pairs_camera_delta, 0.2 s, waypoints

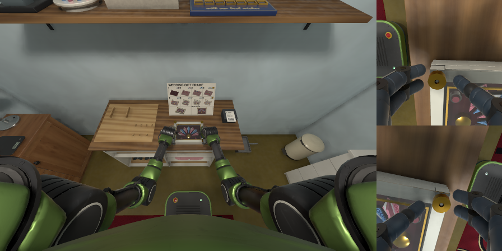R 120 113 1011, 1 56 83, 31 79 -54, 37, tips 0 -27 145, 12 26 147, -12 27 146. L -118 113 1012, 0 56 83, 8 -83 56, 38, tips 0 28 145, 12 -26 146, -12 -28 147. Base. Head 0 57. Camera 1786, 0 -53 -85

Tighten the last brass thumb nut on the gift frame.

R: position x=+0 y=-1 z=-3 rotation rx=-0.1 ry=-6.8 rz=-11.0 grip=+1 thumb thumb_x=+0 thumb_y=+0 thumb_z=+0 index index_x=+0 index_y=+0 index_z=+0 middle middle_x=+0 middle_y=-1 middle_z=+0 | L: position x=+0 y=+0 z=-3 rotation rx=-0.1 ry=-6.8 rz=-11.1 grip=+1 thumb thumb_x=+0 thumb_y=+0 thumb_z=+0 index index_x=+0 index_y=-1 index_z=+0 middle middle_x=+0 middle_y=+1 middle_z=+0 | base forward=+0 left=+0 turn_left=+0.0
